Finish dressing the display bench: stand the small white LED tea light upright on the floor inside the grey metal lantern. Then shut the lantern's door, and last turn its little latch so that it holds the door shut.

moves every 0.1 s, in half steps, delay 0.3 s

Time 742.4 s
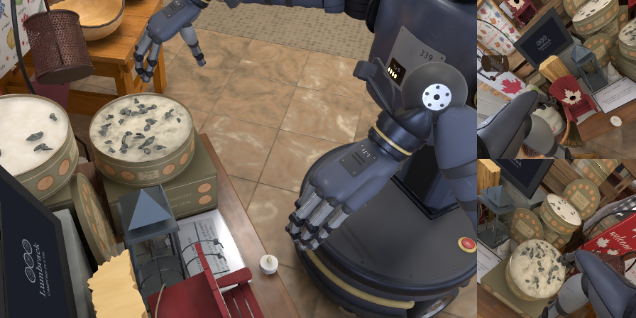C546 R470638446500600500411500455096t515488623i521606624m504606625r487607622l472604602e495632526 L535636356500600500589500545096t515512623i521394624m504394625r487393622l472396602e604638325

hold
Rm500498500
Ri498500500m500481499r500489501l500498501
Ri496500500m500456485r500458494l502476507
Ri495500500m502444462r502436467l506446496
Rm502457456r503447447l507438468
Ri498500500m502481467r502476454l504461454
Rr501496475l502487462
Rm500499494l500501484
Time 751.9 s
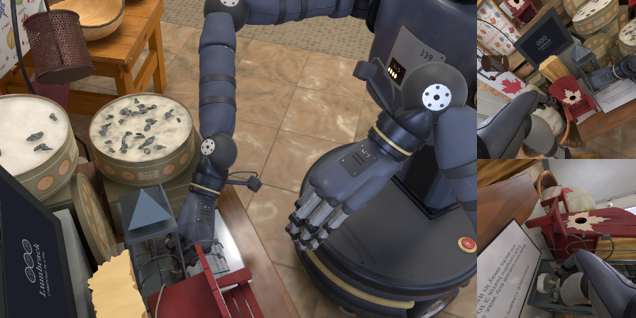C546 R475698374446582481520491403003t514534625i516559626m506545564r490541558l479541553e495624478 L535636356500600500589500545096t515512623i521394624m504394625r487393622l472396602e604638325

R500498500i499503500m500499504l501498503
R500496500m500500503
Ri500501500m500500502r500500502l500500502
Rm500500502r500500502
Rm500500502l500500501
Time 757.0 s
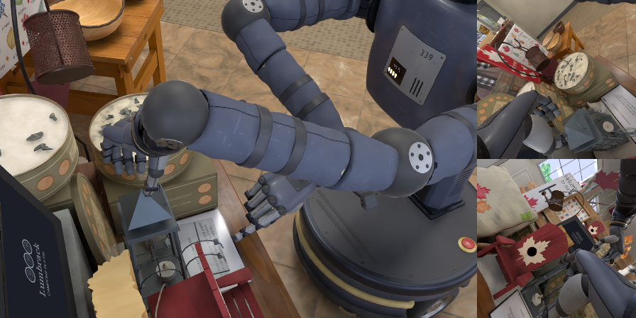C546 R510672375436574481453442433069t515490624i515604624m507544574r490540566l478539560e505618459 L466633369481598491545500411034t515478624i521429625m504428625r488427622l472417610e555614361

R451508502498502500500e495486512 L500532498
R452508512498506500500e492484517 L500530500
R465506523498508500500e493490514 L502524500
R477504531497512503500 L500516500
R483504531495514503500 L500512500
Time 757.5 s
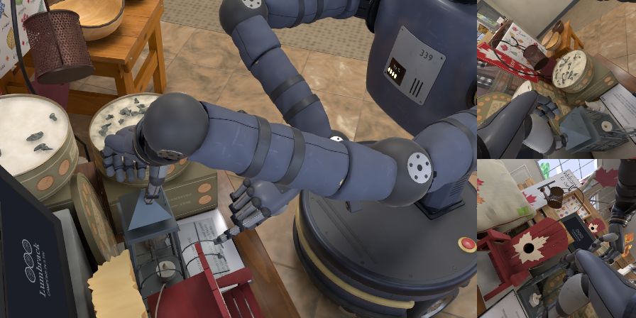C546 R501674376436574481452442434069t515490624i515604624m507544574r490540566l478539560e504616462 L466639369481598491546500411036t515478624i521427625m504427625r488427622l472425609e555619360

R482506527495516503500 L500512500
R477506522497516503500 L500512500
R471506516497516503500 Li500501500
R468506510496514501500
R468506504496512501500
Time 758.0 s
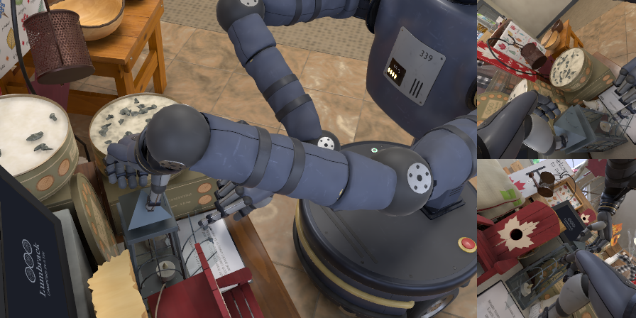C546 R495675383432572487446438444069t515490624i515604624m507544574r490540566l478539560e502617464 L467641369481598490546500411037t515479624i521427625m504427625r488427622l472425609e556621359

R469504502
R475504500
R479502499500502500500
R487500497
R491500498 Li501501500m499501500
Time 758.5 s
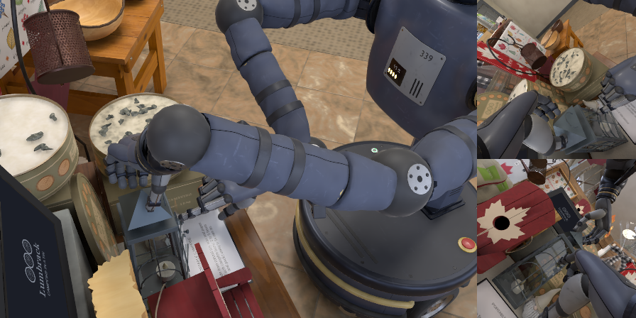C546 R487676385430571491442436450069t515490624i515604624m507544574r490540566l478539560e502619465 L467641369481598490546500411037t514479624i521427625m504427625r488427622l472425609e556622359

R493500498
R493500498
R493502498 Lt502498500
R493502498
Lm501501500
